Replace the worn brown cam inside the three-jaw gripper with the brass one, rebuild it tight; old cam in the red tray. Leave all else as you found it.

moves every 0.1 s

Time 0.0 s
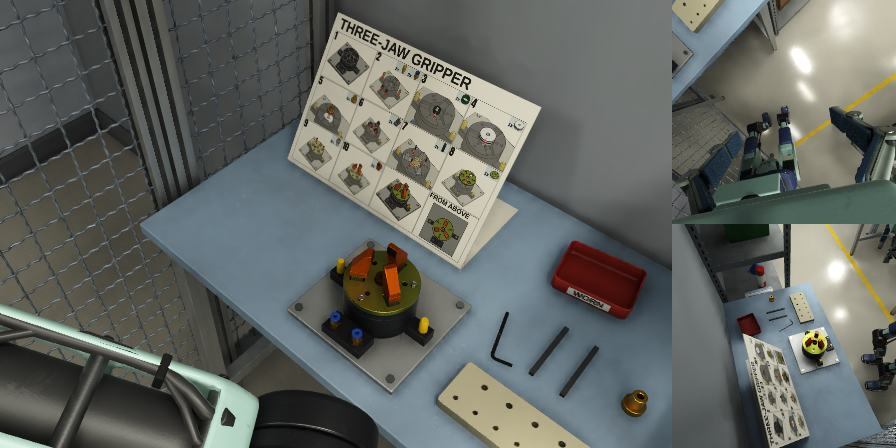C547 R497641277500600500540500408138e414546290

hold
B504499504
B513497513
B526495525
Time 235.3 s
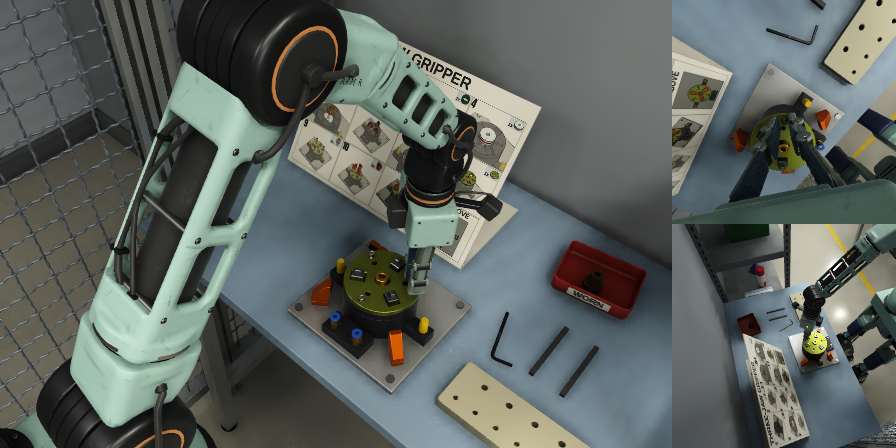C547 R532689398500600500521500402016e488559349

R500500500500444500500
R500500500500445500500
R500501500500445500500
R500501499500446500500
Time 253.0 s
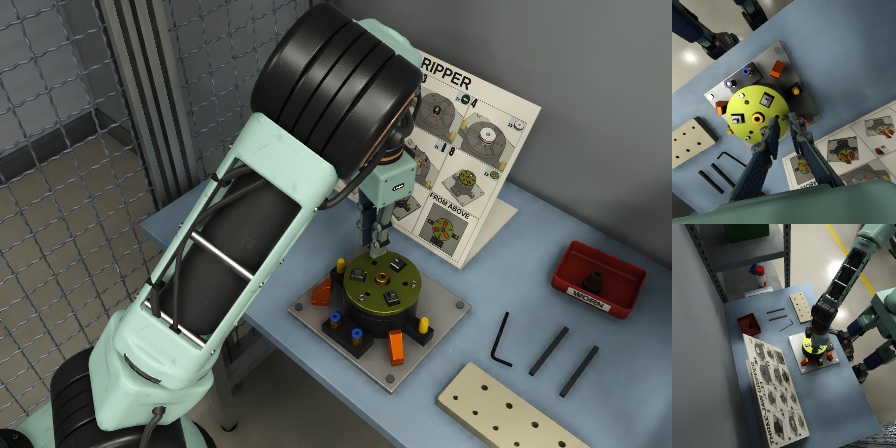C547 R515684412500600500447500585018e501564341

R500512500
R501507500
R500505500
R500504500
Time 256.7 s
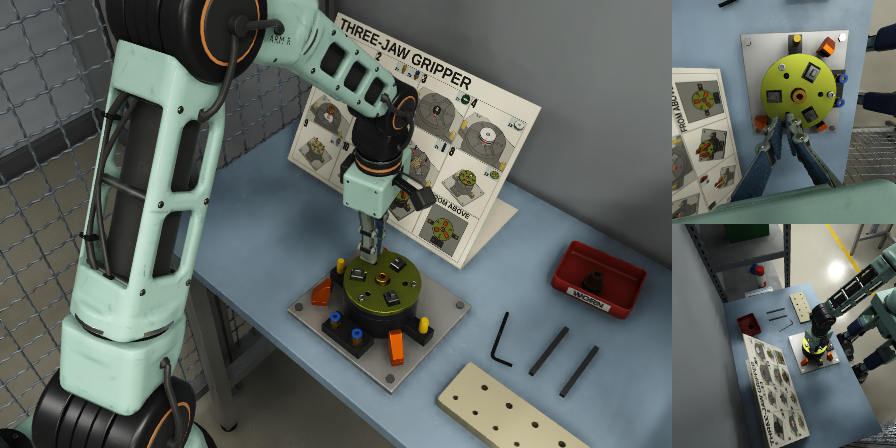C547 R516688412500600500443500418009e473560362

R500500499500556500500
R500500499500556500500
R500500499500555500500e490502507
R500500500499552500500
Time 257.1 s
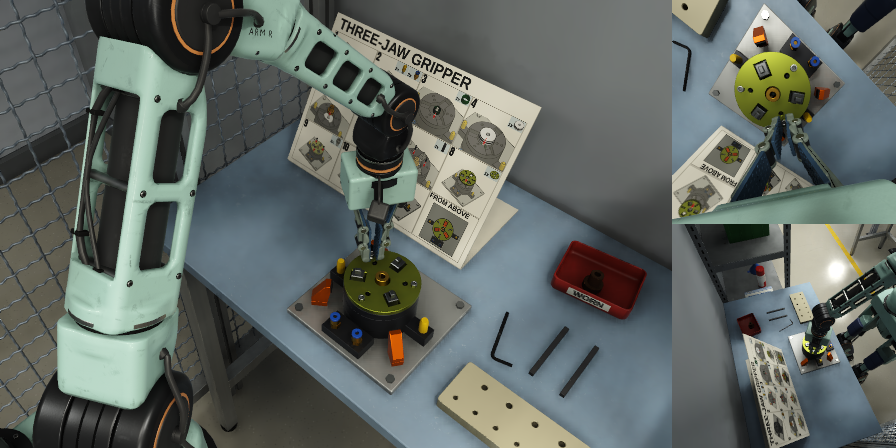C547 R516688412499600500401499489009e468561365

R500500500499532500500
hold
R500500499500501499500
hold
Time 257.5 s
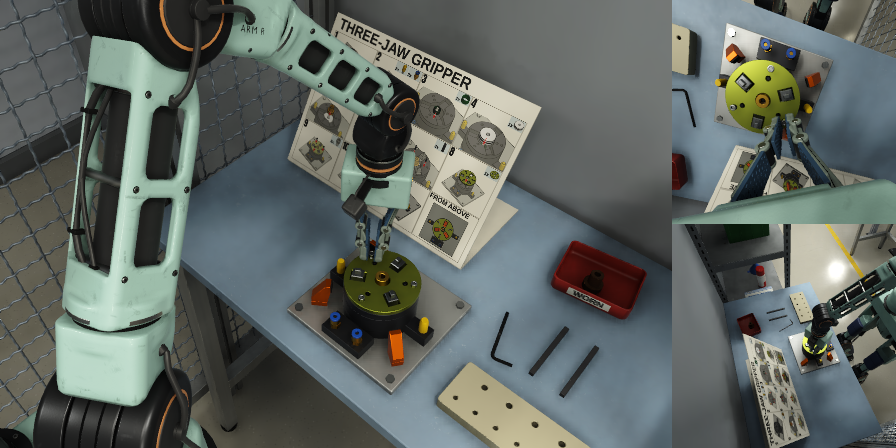C547 R516688412500600500401500517009e466562367

hold
R500499500500500500507
R500499499500496500500
R500499500500477500500
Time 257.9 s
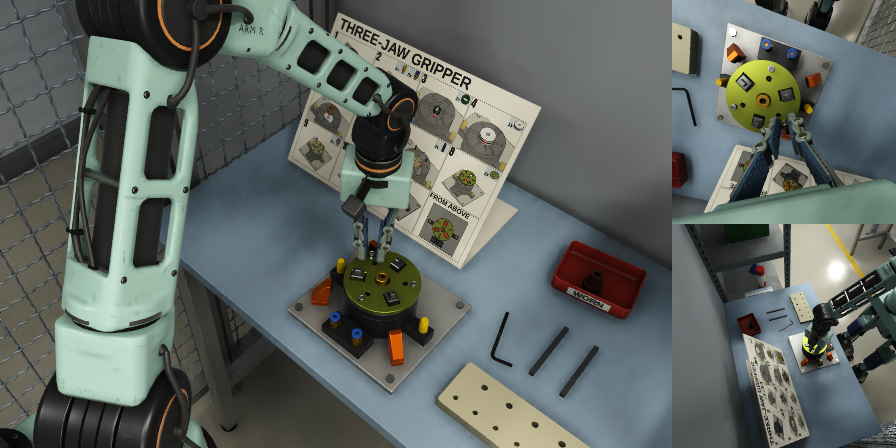C547 R516688411500600500401500515016e466562366

R499500500500456500500
R500500500500446500500
R500500500500444500500
R500500500500445500500
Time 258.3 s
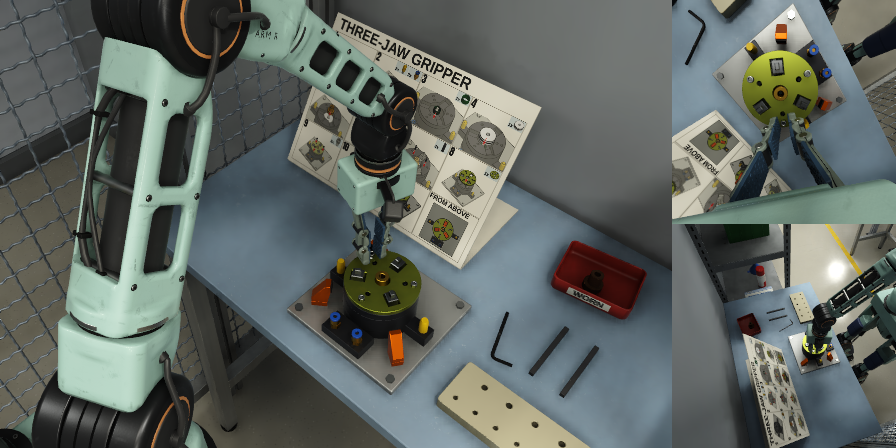C547 R515688411500600500417500445016e470560363

R500500500500445500500
R500500500500444500500
R500500500499444500500
R500500500499444500500
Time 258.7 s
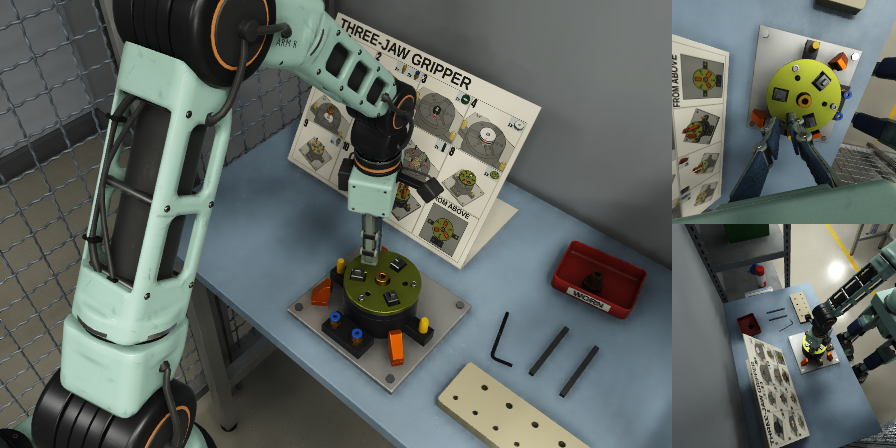C547 R516688411501600499486500401016e476560359

R500500500500445501500
R500500500500445501500
R500500500500445500500
R500500501500444500500
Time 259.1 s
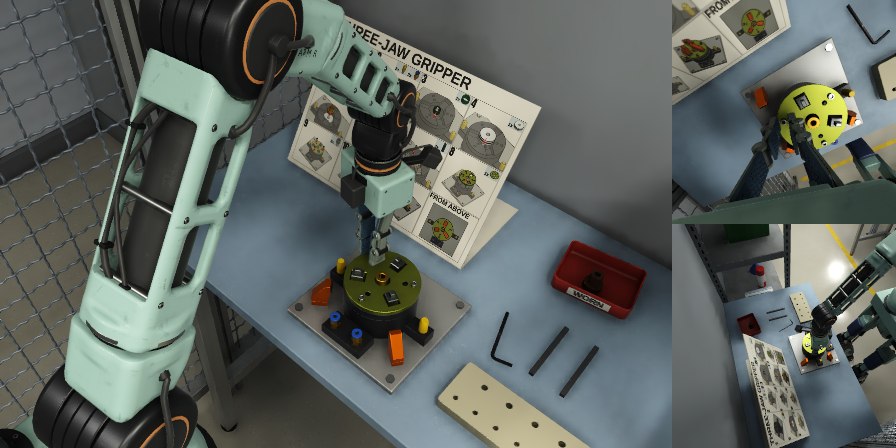C547 R516688412501600500564499423016e481560356

R501500501500445500500
R501500500500446500500
R500500500500445500500
R499500499500444500500
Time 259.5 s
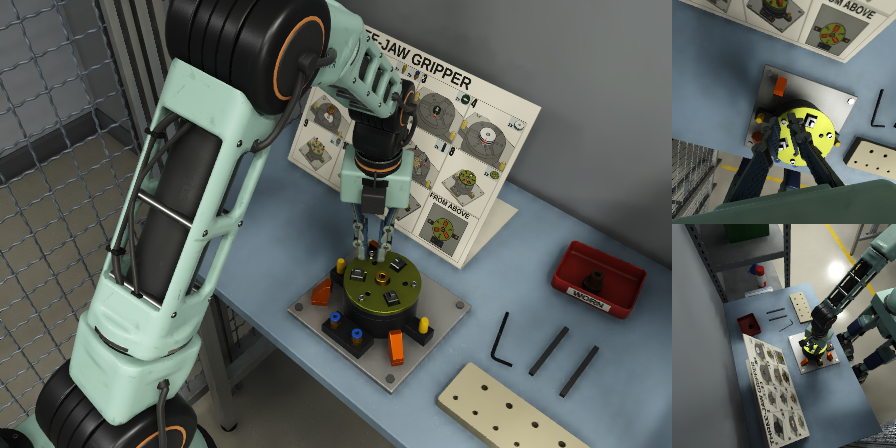C547 R516688412501600500600499496016e486560353

R499500500499445500500
R500500500499445500500
R500500500500445501500
R500500500500445501500
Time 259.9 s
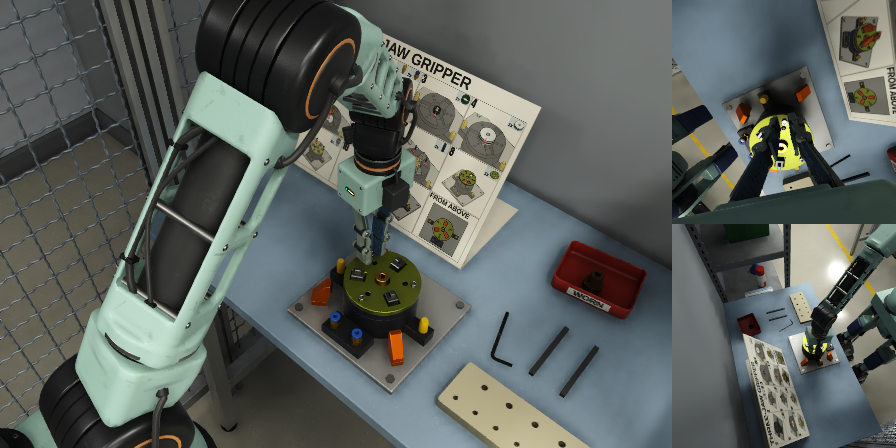C547 R515688412500600500570500572016e492561349

R500500500500445500500
R500500500500445500500
R500501500500445500500
R501500500500445500500
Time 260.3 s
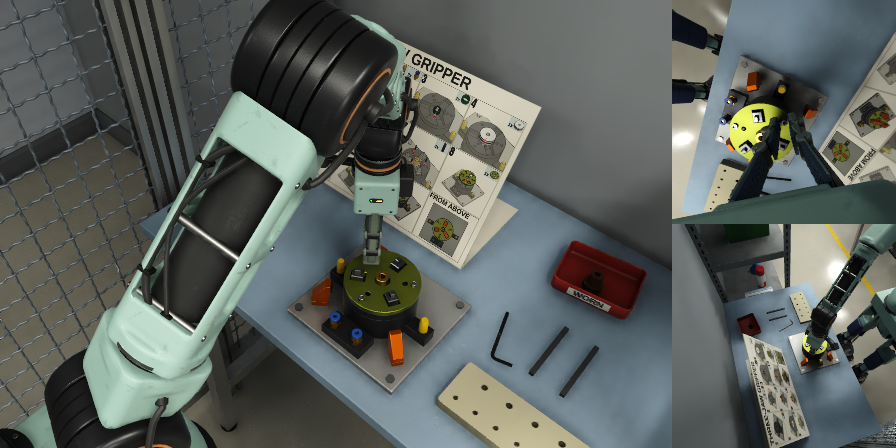C547 R515688412500600500494500600016e498563345

R500500500500448500500e519508489
R500500500500468501500
R500501500500489501500
hold
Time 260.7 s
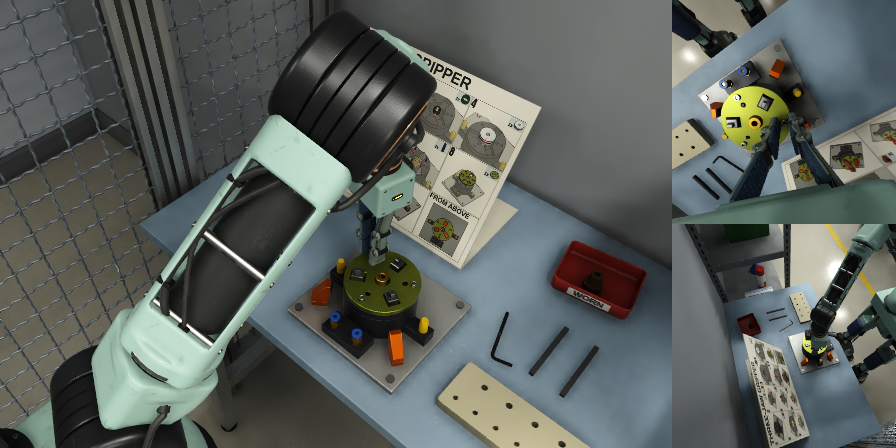C547 R515688412500600500447500585016e504566342

R500500500
R501500499500501500491
hold
hold
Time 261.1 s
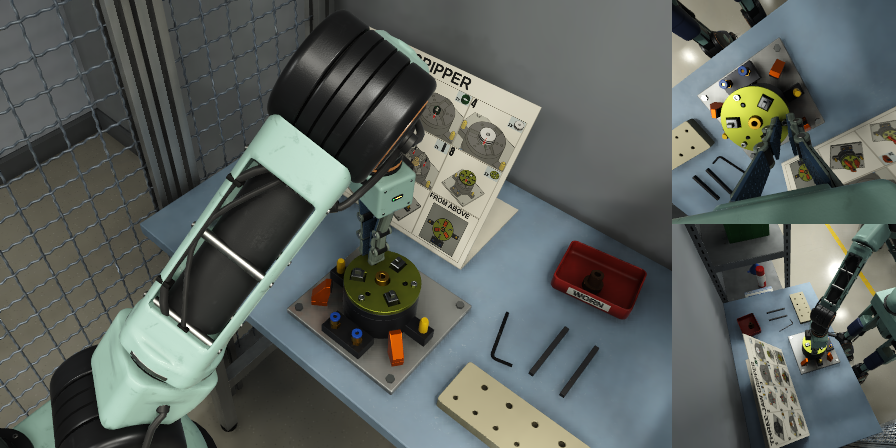C547 R515688412500600500447500585009e504566342

hold
R500500499500504500500
R500500499500523500500
R500500499500544499500
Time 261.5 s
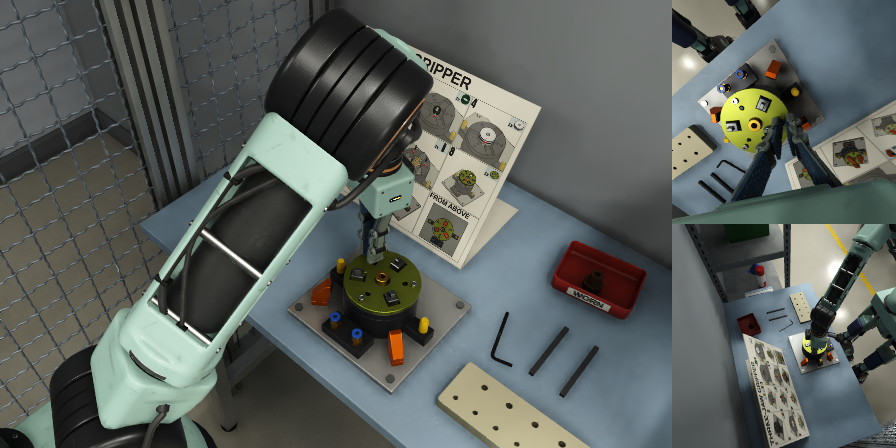C547 R515688412500600501460499592009e502565343

R500500500499554499500
R500500500499555500500
R500500499500556500500
R500500499500555500500
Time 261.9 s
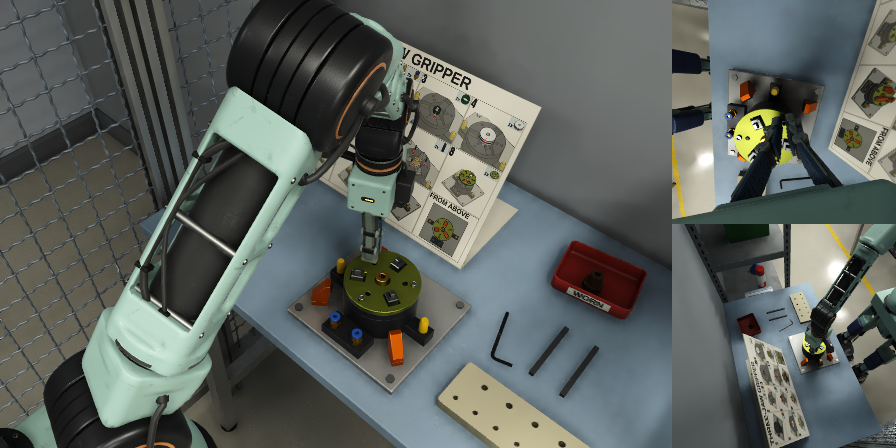C547 R515688412500600500540500592009e496562347

R500500499500555500500
R500500499499556500500
R500500499499556500500
R500500499499555500500
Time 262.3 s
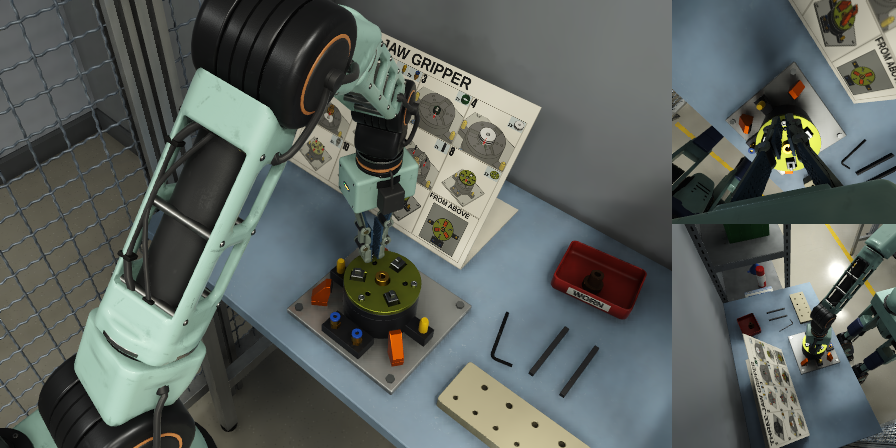C547 R516688412500600500595500532009e490561351

R500500499500556499500
R500500499499555499500
R500500499499555500500
R499500499500556500500
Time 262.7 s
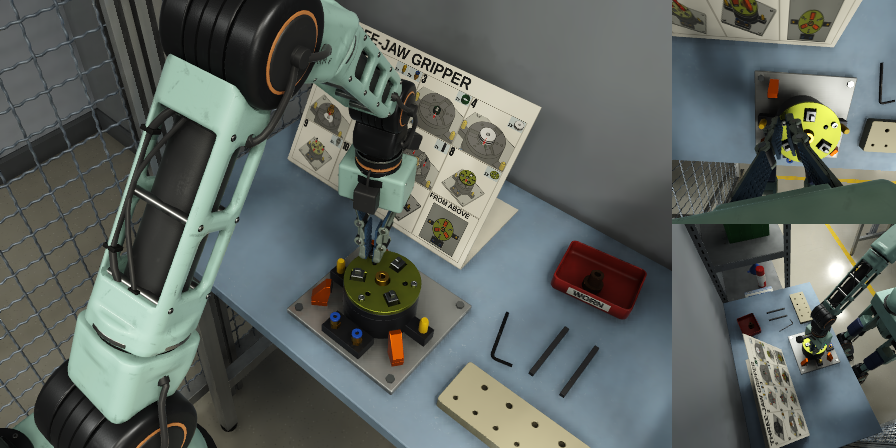C547 R516688412500600500587500451009e484560355

R499500499500556500500
R499500499500555500500
R499500499500556500500
R499500500499555500500
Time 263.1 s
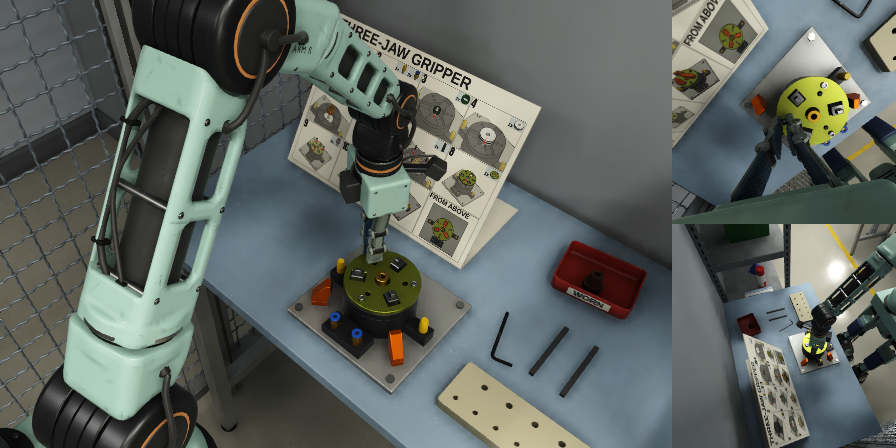C547 R516689412500600500521500402009e478560358

R499500499499555500500
R499500499500556500500
R499500499500555500500
R500500499500555500500
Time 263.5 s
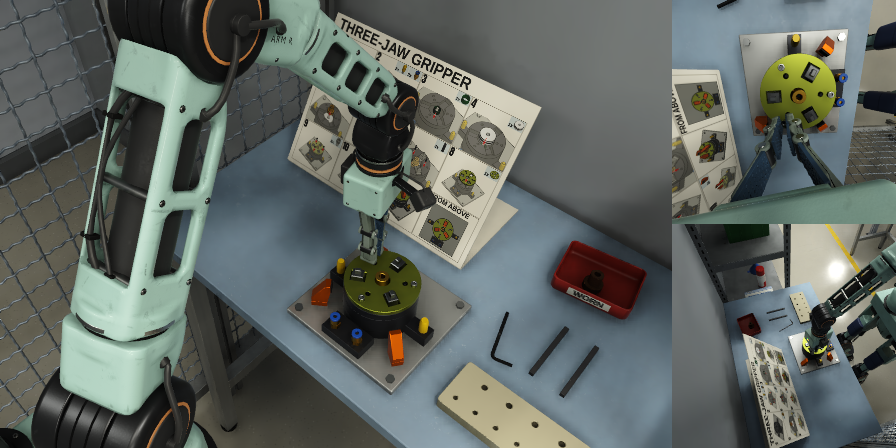C547 R516689412500600500442500419009e473560362

R500500500500555500500
R500500500500555500500
R500500500499555500500
R500500500499551500500
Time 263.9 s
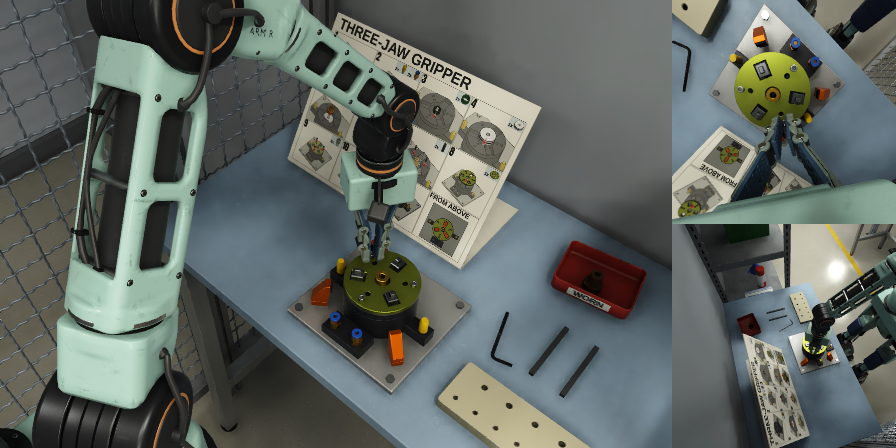C547 R516689412499600500401499488009e467561366

R500500500500532499500
R500500500500511499500
hold
hold
